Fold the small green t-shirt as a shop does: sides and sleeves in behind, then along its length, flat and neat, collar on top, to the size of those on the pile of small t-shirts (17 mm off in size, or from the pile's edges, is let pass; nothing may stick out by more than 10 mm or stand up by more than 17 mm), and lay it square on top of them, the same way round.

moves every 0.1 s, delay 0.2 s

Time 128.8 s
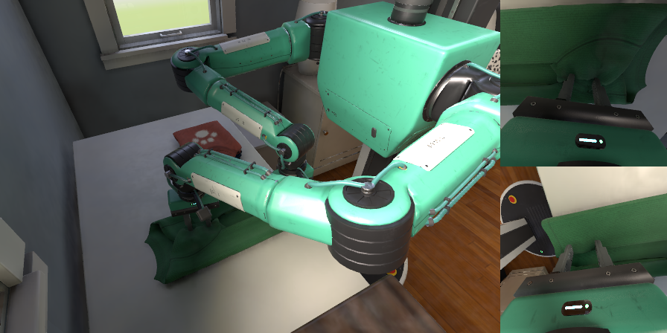C542 R526655380501600500412500452044e461584444 L467654361500600500404500474036e539575307

L501502501
R501501501
R501502501
L501500500
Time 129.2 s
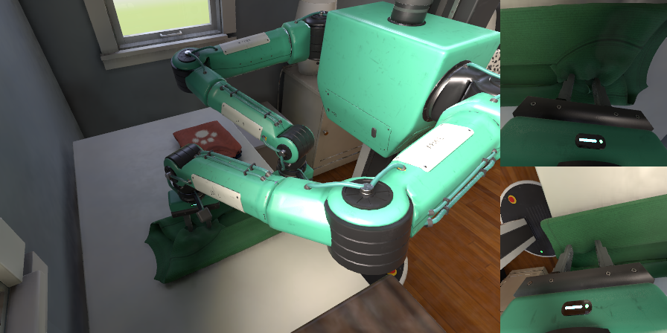C542 R526656380500600500412500452044e461585444 L467655361500600500404500474036e539576307

R501501500 L501501500
hold
hold
hold
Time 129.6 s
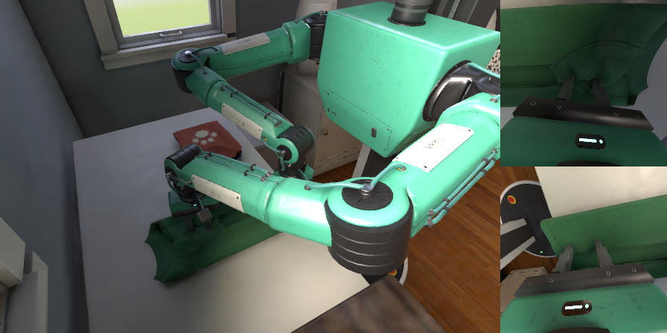C542 R526657380500600500412500452044e461585444 L467655361500600500404500474036e539576307

hold
R500498501 L501497500
R500495501 L501493500
R500492502 L501491499500499500500
R499490504 L501489499500498500500
R497490505 L501488498500498500500
R496490507500500500504 L501488496500498500500
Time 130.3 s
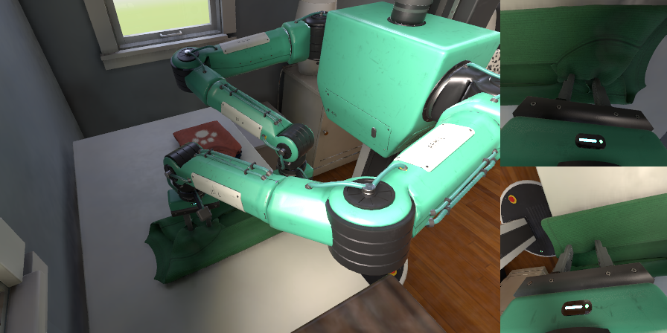C542 R526655381501600500412501452044e461584444 L467653361500600500404500473036e540575306

R495490509 L501490494500498500500
R493491511500500500503 L502491493500497500500
R491493513 L502492492500497499500
R491495514500500501504 L502494491500498500500
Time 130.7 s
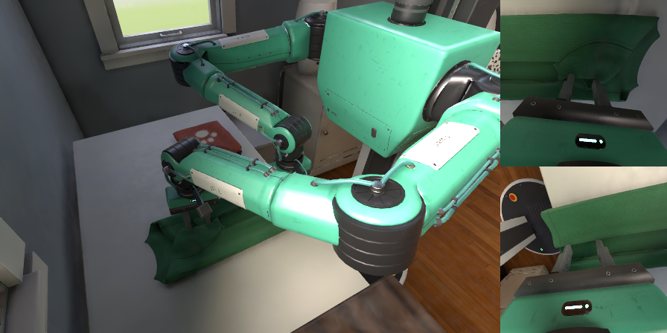C542 R524651384501600500412501452048e459581448 L467649359500600500405500470036e541573305

R490497515 L502496490500498500500
R489499515500500500503 L503498489500497500500
R489501516 L502501489500497500500
R490503515500500500504 L502503490499497500500
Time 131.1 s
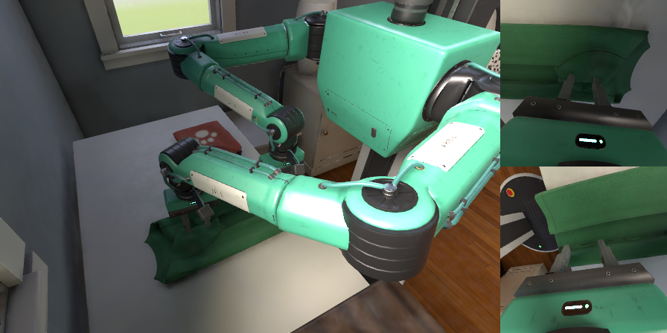C542 R519648390500600500412500453058e456579458 L468646354500600500406500466036e544572302

R492505513 L502505491499497500500
R493507512 L502507492500498500500
R494508510 L502509494500498500500
R495508507 L502509495500498500500
